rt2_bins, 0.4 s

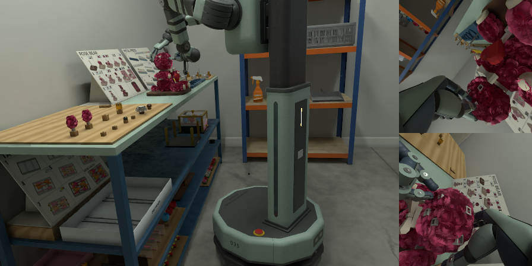R 680 8 967, 20 -4 -98, 22 98 0, 81, tips 12 -11 103, 18 88 105, 4 89 105, -11 90 102. L 577 16 975, 94 35 0, -35 94 0, 0, tips 13 -31 105, 14 -48 105, 6 -36 63, -8 -34 56. Base. Camera -676 1108 1026, 67 -68 -28, -72 -69 -7

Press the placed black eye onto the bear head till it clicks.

0 128 128 128 128 128 128 0 128 128 128 128 129 128 128 128 128 128 128 128 128 128 128 128 128 128 253 128 128 128 128 128 128 128 128 128 128 128 128 128 128 128
